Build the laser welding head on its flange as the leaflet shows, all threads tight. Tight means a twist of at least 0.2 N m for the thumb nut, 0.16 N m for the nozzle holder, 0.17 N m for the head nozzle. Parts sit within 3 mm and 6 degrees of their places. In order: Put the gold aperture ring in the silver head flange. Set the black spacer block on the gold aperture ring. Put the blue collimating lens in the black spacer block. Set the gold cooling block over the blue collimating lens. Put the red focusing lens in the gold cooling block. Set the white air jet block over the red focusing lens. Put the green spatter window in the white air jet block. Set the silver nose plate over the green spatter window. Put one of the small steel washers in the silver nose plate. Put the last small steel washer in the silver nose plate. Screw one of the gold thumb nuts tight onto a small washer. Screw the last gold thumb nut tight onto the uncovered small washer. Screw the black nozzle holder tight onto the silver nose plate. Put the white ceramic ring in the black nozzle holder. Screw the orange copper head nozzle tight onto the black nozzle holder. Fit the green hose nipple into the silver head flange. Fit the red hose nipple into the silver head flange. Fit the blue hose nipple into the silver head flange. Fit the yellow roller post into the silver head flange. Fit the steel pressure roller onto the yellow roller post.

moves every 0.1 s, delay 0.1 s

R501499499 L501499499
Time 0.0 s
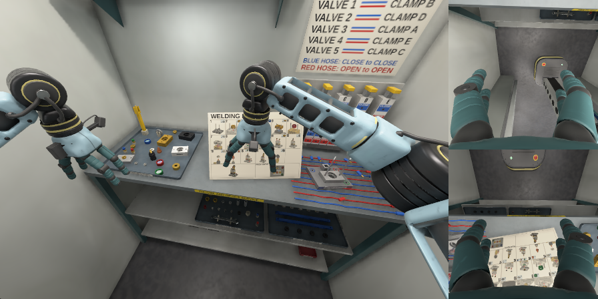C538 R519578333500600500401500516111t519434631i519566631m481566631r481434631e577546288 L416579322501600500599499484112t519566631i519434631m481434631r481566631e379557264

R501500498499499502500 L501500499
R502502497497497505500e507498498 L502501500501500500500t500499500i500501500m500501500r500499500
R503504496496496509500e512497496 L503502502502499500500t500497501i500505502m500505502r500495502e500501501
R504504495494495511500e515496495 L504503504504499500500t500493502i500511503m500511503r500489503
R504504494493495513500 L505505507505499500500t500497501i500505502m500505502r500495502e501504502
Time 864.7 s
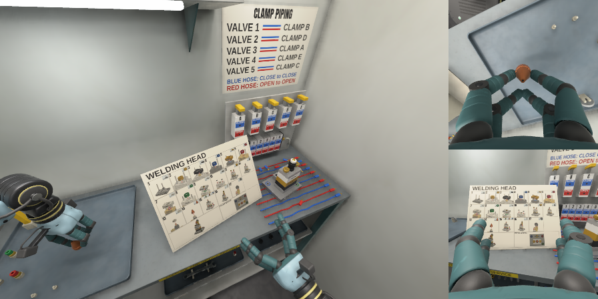C538 R529618301449493586586500551111t519434631i519566631m481566631r481434631e594606188 L394625301498600499400498499019t519517630i519482631m481493630r481505631e377562227

L522484496500502499500
L517487497
hold
hold
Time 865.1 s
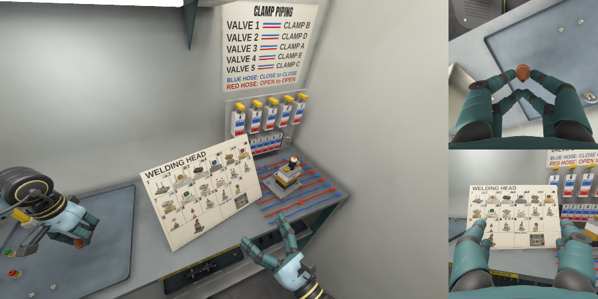C538 R529617301449493586586500551111t519434631i519566631m481566631r481434631e594605188 L400619300499600500400499501019t519517630i519482631m481493630r481505631e377561227

hold
hold
L508495499t500492497i500514495m500512494r500488493
L515490499t500490496i500517493m500516492r500484491
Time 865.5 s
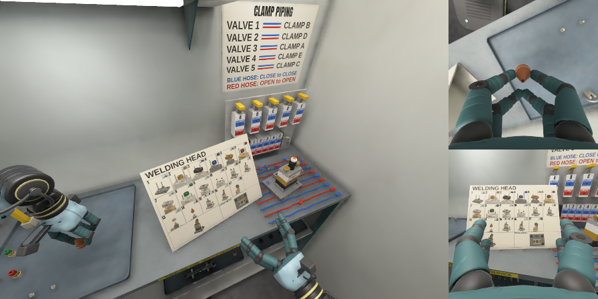C538 R529617301449493586586500551111t519434631i519566631m481566631r481434631e594605188 L401618300499600499400499501019t519517630i519482631m481493630r481505631e377561227

L521486500500501500500i500518493
L523484501
L523484501499502500500t500490497
L523484501
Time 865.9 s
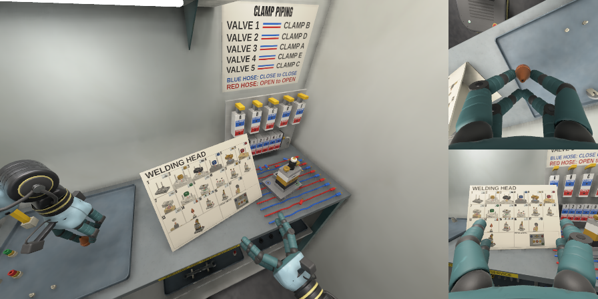C538 R529617301449493586586500551111t519434631i519566631m481566631r481434631e594605188 L408614300499600500400499502019t519517630i519482631m481493630r481504630e376560231

L523485500
L524485500500501500500
L524486500500501500500
L524486501
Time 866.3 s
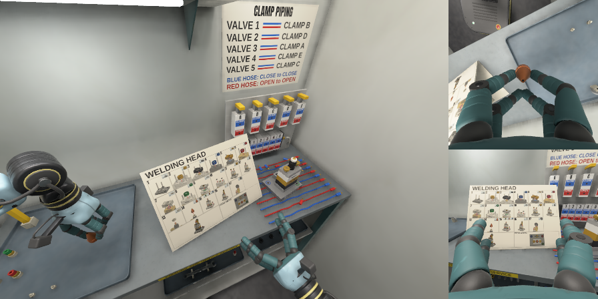C538 R529617301449493586586500551111t519434631i519566631m481566631r481434631e594605188 L415609300499600499400499504019t519517630i519482631m481493630r481504630e375560236

L524486502500501500500
L524486503
L525486503500502500500
L525487504
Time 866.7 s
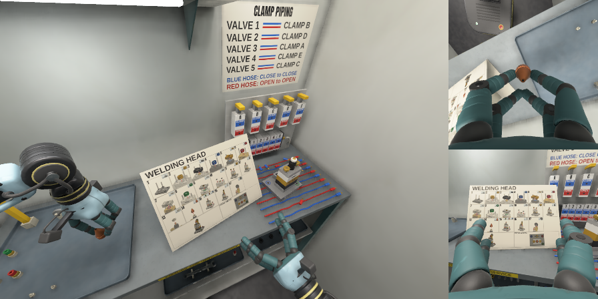C538 R529617301449493586586500551111t519434631i519566631m481566631r481434631e594605188 L422605301498600499400499505019t519517630i519482631m481493630r481504630e375558242

L525488504499502499500
L524488505
L524489505
L525489505500501500500
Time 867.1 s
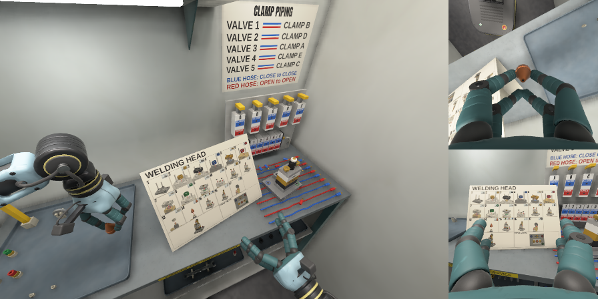C538 R529617301449493586586500551111t519434631i519566631m481566631r481434631e594605188 L429601303499600498400499506019t519517630i519482631m481493630r481504630e376557251

L525489505
L525490505500502500500
L518492504
hold
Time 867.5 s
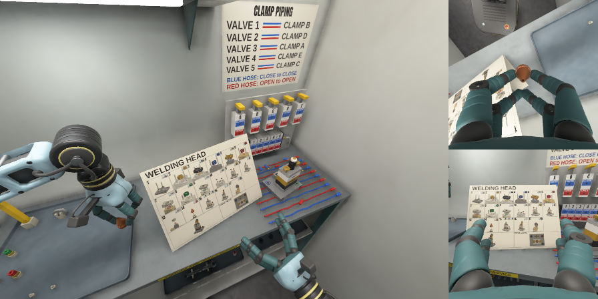C538 R529617301449493586586500551111t519434631i519566631m481566631r481434631e594605188 L437598305498600498400499508019t519517630i519482631m481493630r481504630e377555260

hold
hold
hold
hold
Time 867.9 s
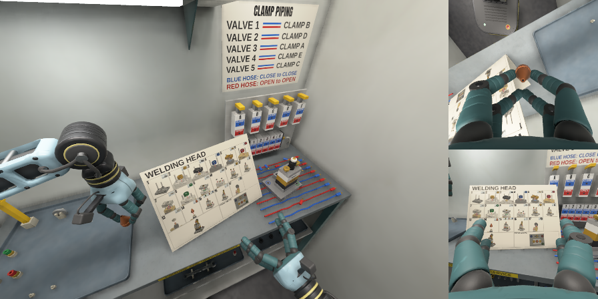C538 R529617301449493586586500551111t519434631i519566631m481566631r481434631e594605188 L438598305499600498400499508019t519517630i519482631m481493630r481504630e378555261

hold
hold
hold
L500500498
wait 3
L508496501
L516494504
L523492506500501500500e509490525
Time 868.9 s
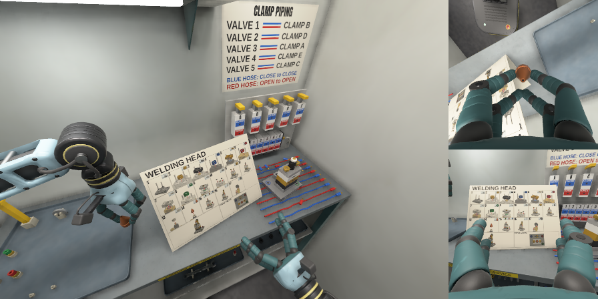C538 R529617301449493586586500551111t519434631i519566631m481566631r481434631e594605188 L439598305499600498400499508019t519517630i519482631m481493630r481504630e378554263

L525492507
L526493507
L526495507500501500500
L526496507
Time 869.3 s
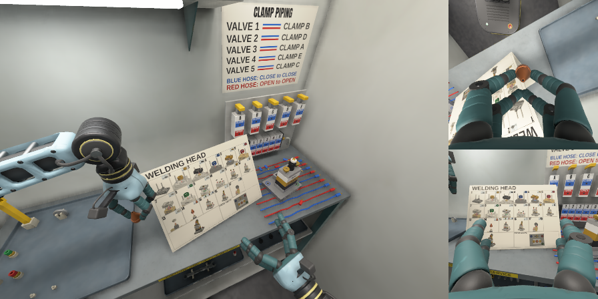C538 R529618301449493586586500551111t519434631i519566631m481566631r481434631e593605188 L446597308499600498400499509019t519517630i519482631m481493630r481504630e382552271

L527497508500502499500
L527498509e516491525
L526499509
L525499509500501500500
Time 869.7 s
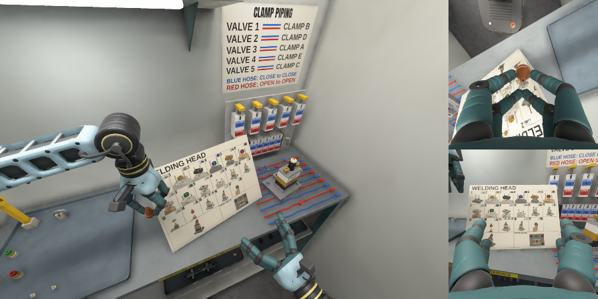C538 R529618301449493586586500551111t519434631i519566631m481566631r481434631e593605188 L454596311499600498401499510019t519517630i519482631m481493630r481504630e387550280

L526498509
L526498509501502500500
L526499509
L526499508
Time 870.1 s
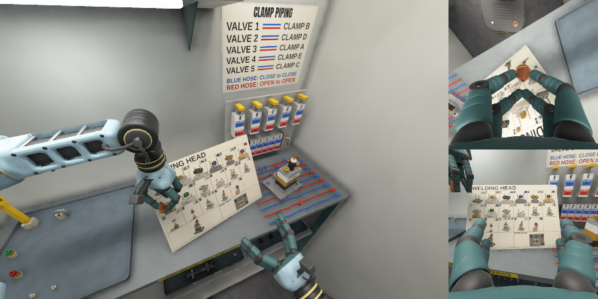C538 R529618301449493586586500551111t519434631i519566631m481566631r481434631e593605187 L463596314498600498401499512019t519517630i519482631m481493630r481504630e393548287

L526499508500501499500
L526499508500501499500
L526499509
L525500509500501500500
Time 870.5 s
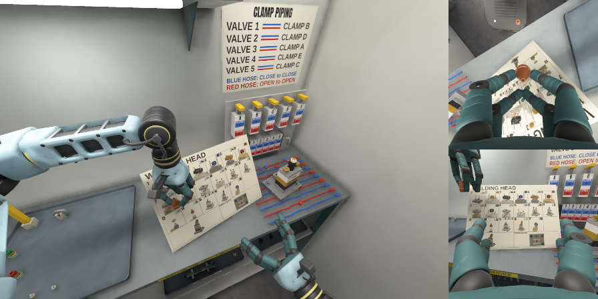C538 R529618301449493586586500551111t519434631i519566631m481566631r481434631e593605187 L471596317499600497401499513019t519517630i519482631m481493630r481504630e399547293

L525500509500501500500
L525501509e522495514
L525502509500502499500
L524502510
